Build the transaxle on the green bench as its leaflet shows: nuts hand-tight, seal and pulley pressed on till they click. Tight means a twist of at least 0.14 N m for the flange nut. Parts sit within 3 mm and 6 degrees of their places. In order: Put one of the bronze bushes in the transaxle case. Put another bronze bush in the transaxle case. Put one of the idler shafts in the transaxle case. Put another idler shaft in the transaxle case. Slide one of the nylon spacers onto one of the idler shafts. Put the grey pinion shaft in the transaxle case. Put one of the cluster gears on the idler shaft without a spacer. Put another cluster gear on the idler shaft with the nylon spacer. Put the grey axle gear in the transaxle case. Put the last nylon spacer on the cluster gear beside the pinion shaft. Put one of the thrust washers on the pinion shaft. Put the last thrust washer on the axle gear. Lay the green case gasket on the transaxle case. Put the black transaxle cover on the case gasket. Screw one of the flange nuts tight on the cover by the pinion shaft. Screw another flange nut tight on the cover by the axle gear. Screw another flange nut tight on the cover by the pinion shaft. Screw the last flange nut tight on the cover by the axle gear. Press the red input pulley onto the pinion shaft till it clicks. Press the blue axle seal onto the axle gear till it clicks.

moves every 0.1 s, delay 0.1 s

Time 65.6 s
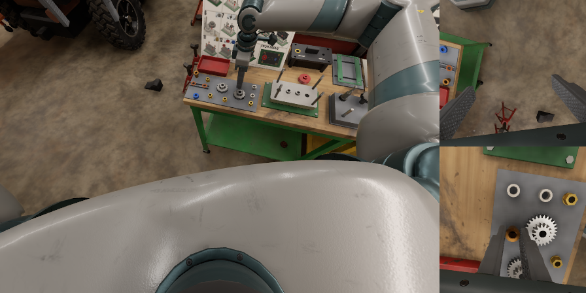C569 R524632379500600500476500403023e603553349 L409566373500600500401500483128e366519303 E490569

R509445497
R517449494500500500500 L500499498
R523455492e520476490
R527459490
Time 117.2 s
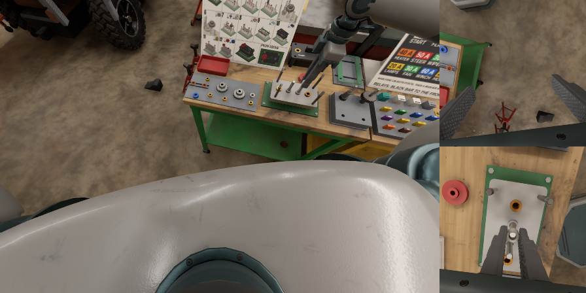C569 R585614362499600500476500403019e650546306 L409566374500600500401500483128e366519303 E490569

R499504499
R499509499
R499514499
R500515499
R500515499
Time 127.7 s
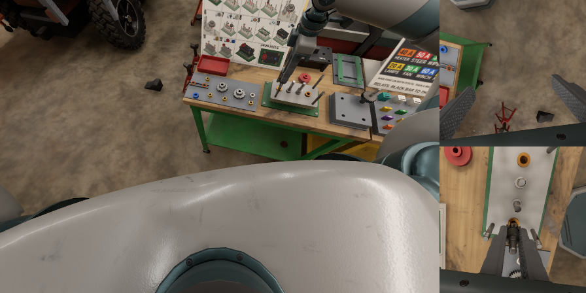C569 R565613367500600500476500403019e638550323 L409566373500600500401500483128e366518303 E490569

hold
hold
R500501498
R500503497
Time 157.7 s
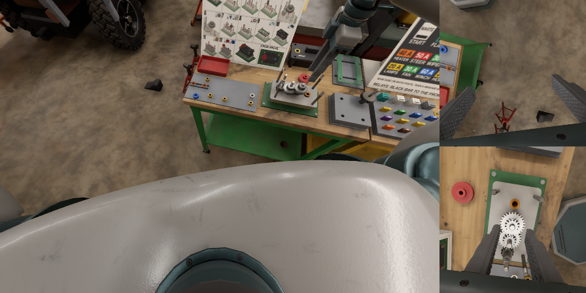C569 R586603361499600500476499403042e650546306 L409566374500600500401500483128e366519303 E490569

R542496493
R560495491
R566496490
R567496490
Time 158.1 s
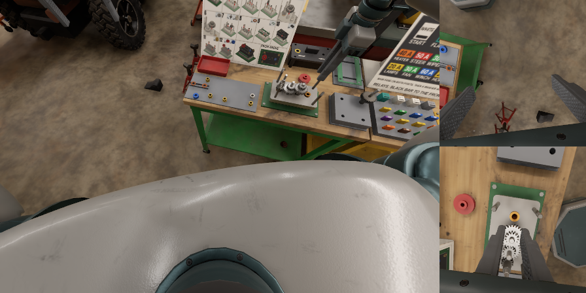C569 R596602360499600500476500403026e655546298 L409567373500600500401500483128e366519303 E490569

R566497490
R565498490
R564500490
R564501490
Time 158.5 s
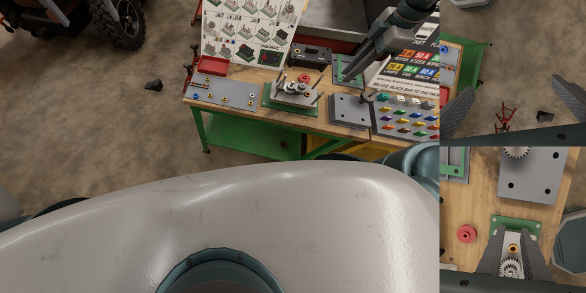C569 R620602357499600500476500403026e662545280 L409566374500600500401500483128e366519303 E490569

R564502490
R564502490
R561503490
R547506493
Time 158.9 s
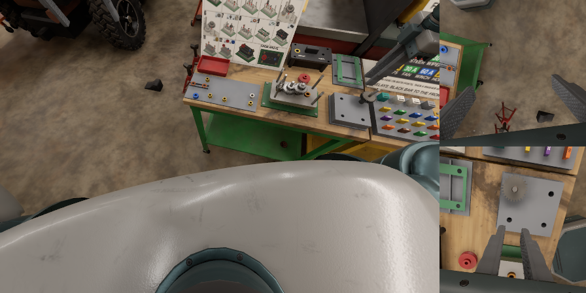C569 R639603354499600500476500403026e664544273 L409566374500600500401500483128e366519303 E490569

R530509495
R517512496
R511511497
R507508498500500499500
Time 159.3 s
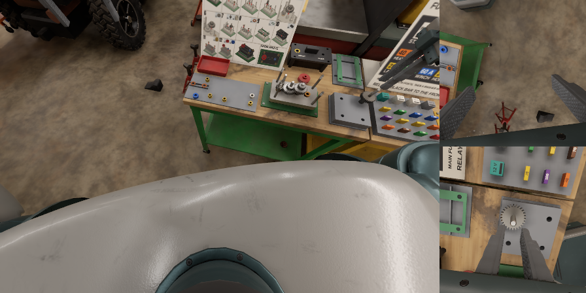C569 R652606353499600500476500403026e664543268 L409566374500600500401500483128e365519303 E490569

hold
hold
R499499499
hold
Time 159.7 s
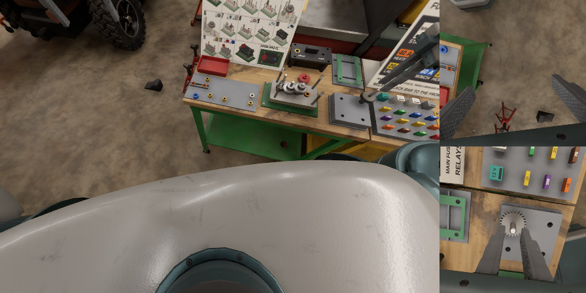C569 R654608352500600500476500403026e664543267 L409566374500600500401500483128e366519303 E490569

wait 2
R499509499
R500520499
R500530499
R500531499
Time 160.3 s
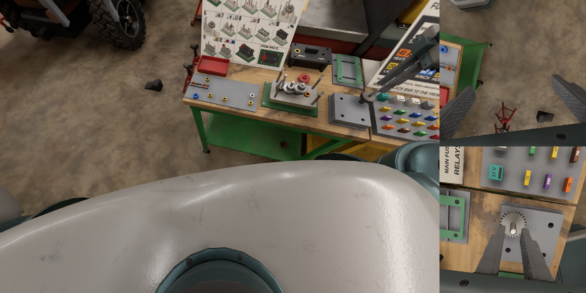C569 R653610352500600500476500403026e664543268 L409566374500600500401500483128e366519303 E490569

R499522499
R499512499
R499503499
hold
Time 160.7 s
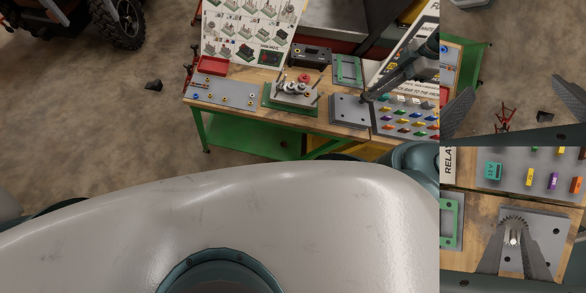C569 R654619352500600500476500403026e664544268 L409566374500600500401500483128e366519303 E490569

hold
R499498499500500500474
hold
hold
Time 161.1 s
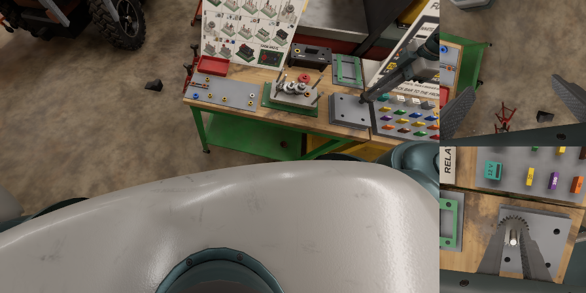C569 R654619352500600500476500403011e664544268 L409566374500600500401500483128e366519303 E490569

hold
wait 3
R500493499
R500486500
R499477500
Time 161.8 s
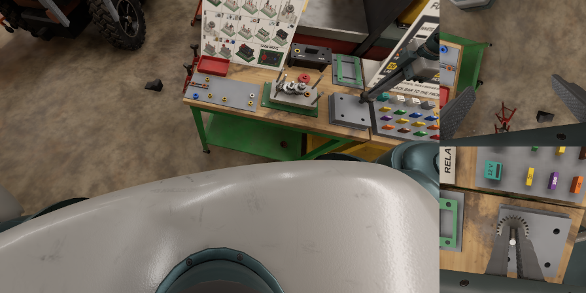C569 R653619352500600500476500403011e664544268 L409566374500600500401500483128e365519303 E490569

R499471500
R499468499
R499468499
R499475498
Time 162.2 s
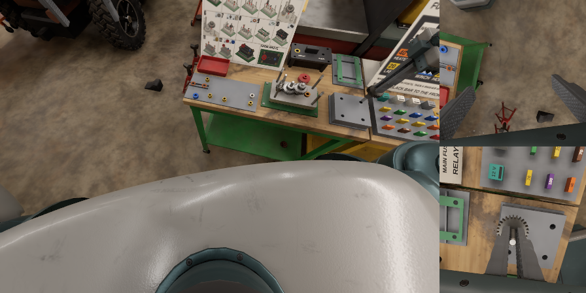C569 R653609352500600500476500403011e664543268 L409566374500600500401500483128e365519303 E490569

R499484499
hold
hold
hold
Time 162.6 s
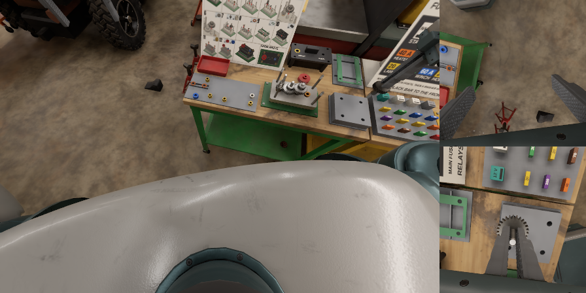C569 R653606353500600500476500403011e664543268 L409566374500600500401500483128e365519303 E490569

hold
R493488498
R487478498
R481470498
R477469499
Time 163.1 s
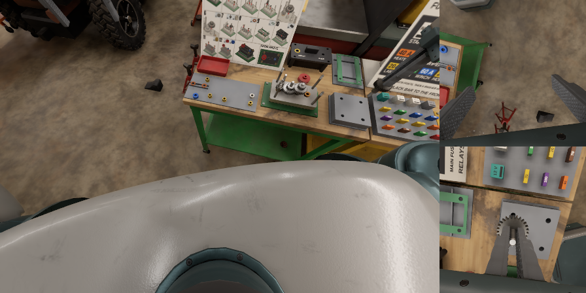C569 R650601352500600500476500403011e664543268 L409566374500600500401500483128e365519303 E490569

R466473501500501500500
R454479504500503500500
R445482506500503500500
R441483506500504500500
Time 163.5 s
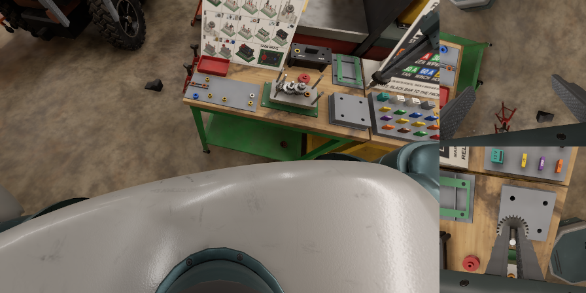C569 R640594353500600500475500403011e664543272 L409566374500600500401500483128e365519303 E490569

R440483505500503501500e491499533
R440484504500503501500
R442488505500502501500
R443494507e487499538 Le502500502
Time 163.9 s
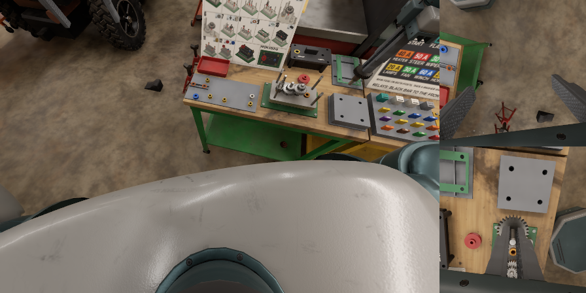C569 R621591356500600500471500404011e661544281 L409567374500600500401500483128e365519303 E490569

R443497507
R443499507
R450507506
R460518505
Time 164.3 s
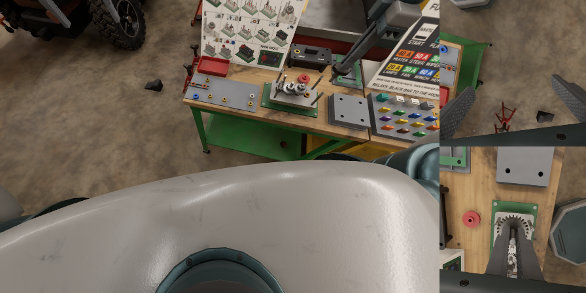C569 R603590358500600500470500405011e657544293 L409567374500600500401500483128e366519303 E490569

R475528502
R487532500
R496528498
R499522498
